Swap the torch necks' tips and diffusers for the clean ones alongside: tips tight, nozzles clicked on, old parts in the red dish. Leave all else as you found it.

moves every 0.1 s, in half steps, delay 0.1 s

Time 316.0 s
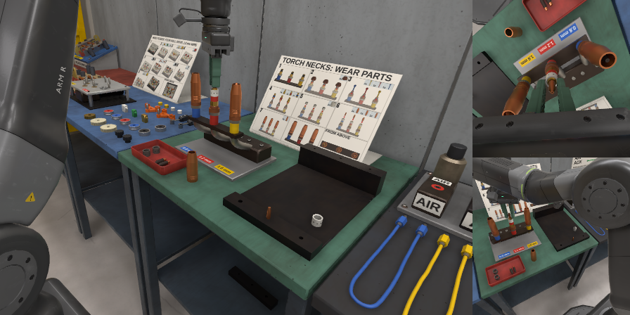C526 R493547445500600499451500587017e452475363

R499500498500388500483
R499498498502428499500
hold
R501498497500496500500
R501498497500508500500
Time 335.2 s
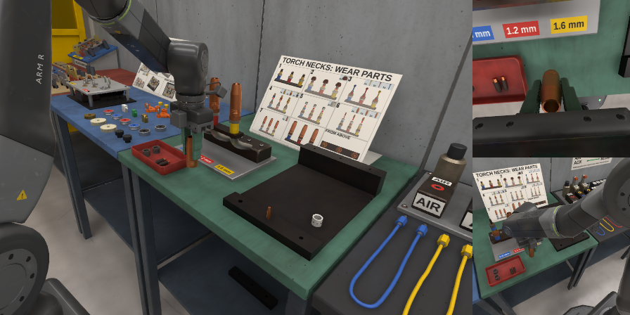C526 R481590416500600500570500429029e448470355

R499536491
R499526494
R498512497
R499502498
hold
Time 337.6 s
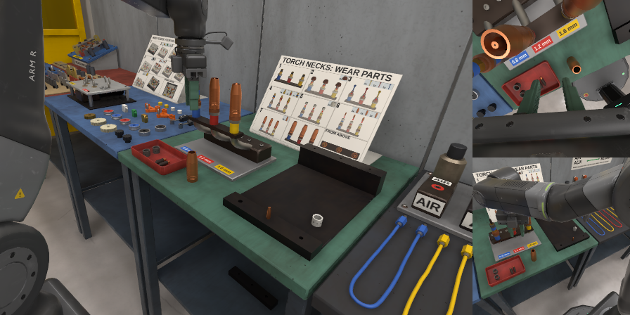C526 R479553435500600500516500401029e445469354

R498434557501612502496
R496444553500612500500
R497458550500612500500
R498472548502612499500
R497488546502606499500
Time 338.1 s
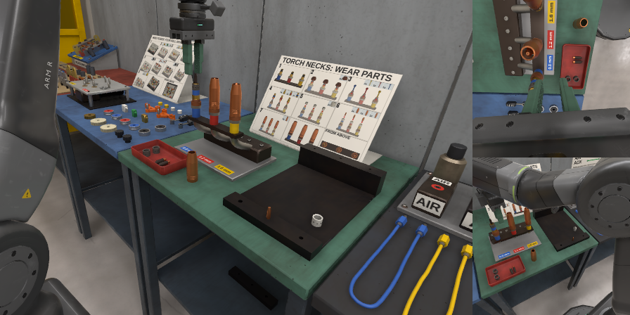C526 R479538450500600500423500436025e446476365

R498504545500598500500
R501520534500574500503
R501532518500540500500
R500538504
R501538497502502499495
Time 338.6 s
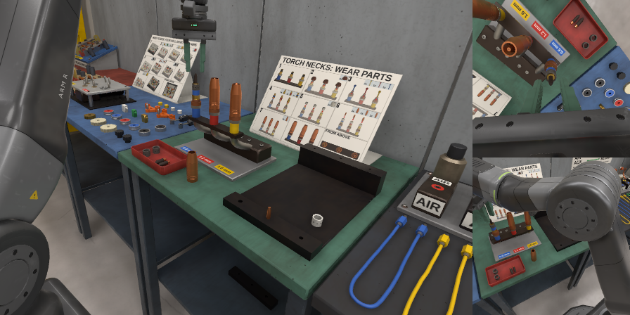C526 R479542459500600499400500496028e447481373

R502528496
R501512497
R501502497500500500505
hold
hold
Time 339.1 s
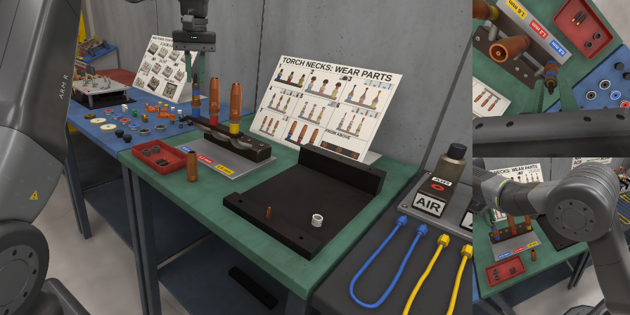C526 R479548459501600500400501496023e447481373

hold
hold
hold
R501498497501500502478
hold
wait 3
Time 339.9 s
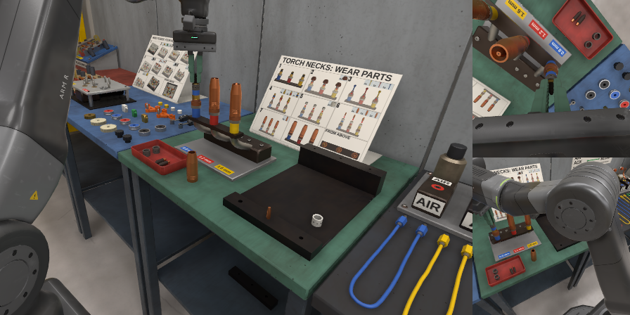C526 R479548459500600500400500496007e447481373

hold
R500498496500472500500
R499498498500426500500
R499498498500392500500
R499498498500380500500
R499498498500378500500
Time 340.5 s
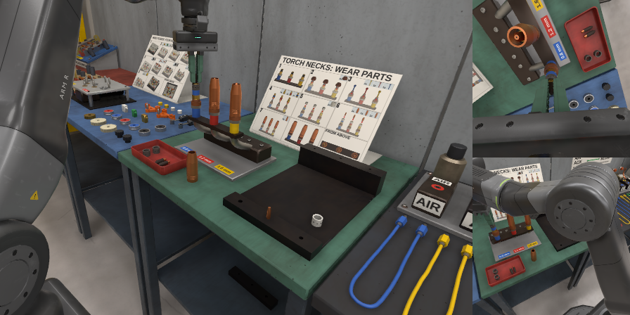C526 R479548460500600500419500442007e447481373

R498498497501378502500
R498498497501380502500
R498498497500380500500
R498498497500378500500
R497498495498378501500
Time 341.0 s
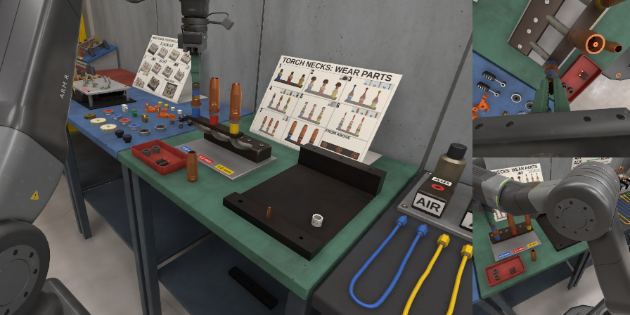C526 R479548460500600501517500401007e447481372

R497498495498380501500
R497498495498380501500
R499498494498378501500
R499498494498378501500
R499496494500380500500
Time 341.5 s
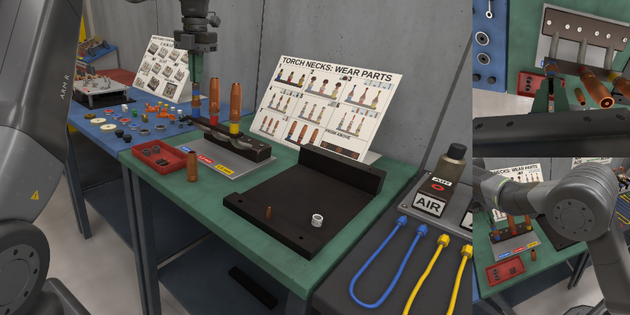C526 R479548460500600500596500473007e447481373

R500496493500380500500
R500496493498378501500
R500496493497378499500
R503496494500380500500
R503498494500380500500
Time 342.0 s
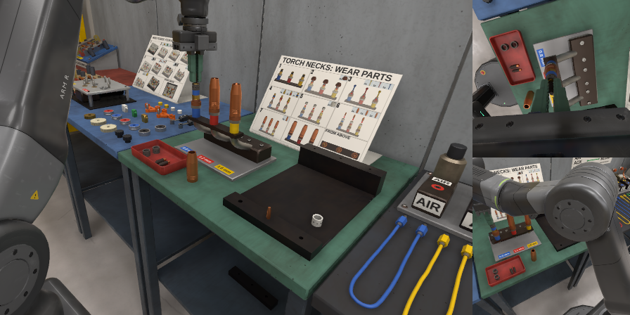C526 R479548460500600500557500582007e447481373

R503498494499380498500
R503498494499380498500
R504496495500380500500
R502496496500378500500
R502496496500378500500
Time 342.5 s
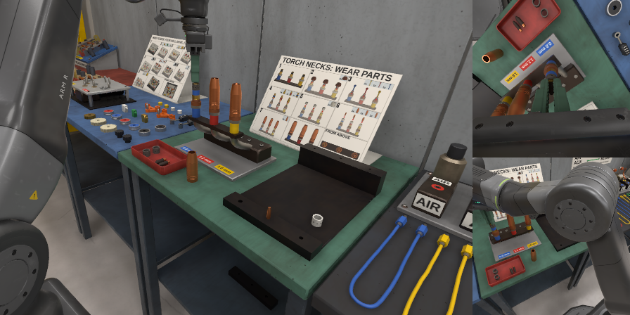C526 R479547459500600500461500592007e447481373

R502496496500380500500
R502496496502406499514
R501496497502454499508
R501496497500488500500
hold
